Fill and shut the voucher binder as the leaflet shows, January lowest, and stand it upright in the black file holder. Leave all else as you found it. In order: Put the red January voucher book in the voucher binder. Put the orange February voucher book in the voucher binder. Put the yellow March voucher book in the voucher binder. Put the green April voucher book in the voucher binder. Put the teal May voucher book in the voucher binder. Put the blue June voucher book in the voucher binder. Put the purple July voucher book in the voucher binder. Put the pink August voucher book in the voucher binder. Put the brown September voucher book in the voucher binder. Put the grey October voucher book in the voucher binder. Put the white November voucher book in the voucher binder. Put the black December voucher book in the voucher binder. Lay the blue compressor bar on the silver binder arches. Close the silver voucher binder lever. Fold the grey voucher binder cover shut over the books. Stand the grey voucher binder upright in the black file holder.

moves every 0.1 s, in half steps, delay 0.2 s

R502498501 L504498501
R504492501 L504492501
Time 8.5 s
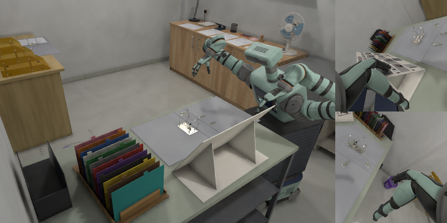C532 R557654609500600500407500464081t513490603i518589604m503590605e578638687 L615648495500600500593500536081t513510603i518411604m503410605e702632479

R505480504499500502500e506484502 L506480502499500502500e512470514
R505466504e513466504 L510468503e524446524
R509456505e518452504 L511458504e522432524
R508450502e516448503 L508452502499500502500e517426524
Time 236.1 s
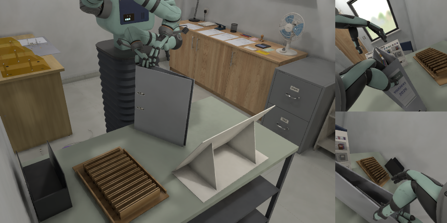C532 R496603521506600494434500425081t513490603i518590604m503589605e444524541 L472624537488592463422514561000t514465604i518455606m504456605e513608614

hold
hold
hold
hold
hold
hold
Lt501483492
hold
hold
hold
hold
hold
hold
hold
hold
hold
hold
hold
hold
hold
hold
Lt501484493i497521490
hold
hold
hold
hold
hold
hold
hold
hold
hold
hold
hold
hold
hold
hold
hold
hold
hold
hold
hold
Lt500484493
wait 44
R494520505495490503500t500510502i500491502m500496500 Lt500485493i497521489
R488542505491482508500t500511502m500495500
R489552503492484506500i500492501
R495556503495490503500t500506500i500496500m500495500
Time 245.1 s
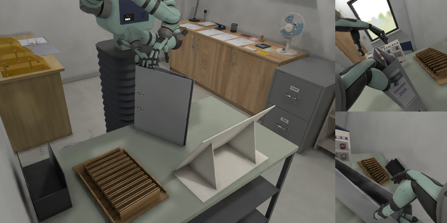C532 R495607521505600492438497422080t513494604i517585605m503588605e444525541 L472624537488592463422514561000t513466604i518455606m504456605e513608614

R497554503t500504500i500497500m500495500
R497544503t500503500i500496500m500495500
R499522504t500505500i500496500m500495500
Rm500495500
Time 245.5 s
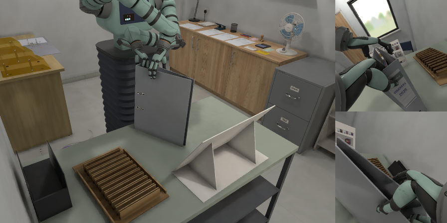C532 R494619520503599489443493418065t513502605i517579606m503582605e448532540 L472624537488592463422514561000t513466604i519456606m504456605e513608614

Rt500504500i500496500m500495500
R499496504t500499500i500496500m500495500
Rm500495500
Ri500496500m500495500
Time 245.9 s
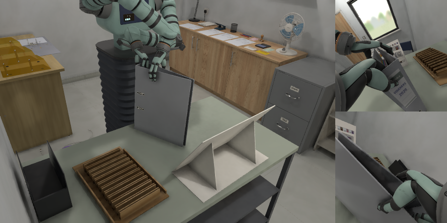C532 R494621521503599489443493418057t513505605i517574606m504576605e448534539 L472624537488592463422514561000t513466604i519456606m504456605e513608614

Ri500496500m500495500
Ri500496500m500495500
R499498504i500496500m500495500
Ri500495500m500500499
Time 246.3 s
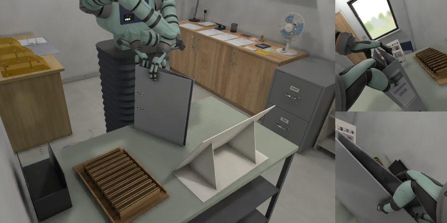C532 R494621521503599489443493418053t513504605i517569606m504570605e448534539 L472624537488592463422514561000t513467604i519456606m504456605e513608614

Ri500498500m500501500
Rt500513500i500493499m500496499
Rt501527497i500485497m500490499
Rt502537492i500477494m500486497
Rt502534492
Rt502536491i499476494m500485497
L499494504
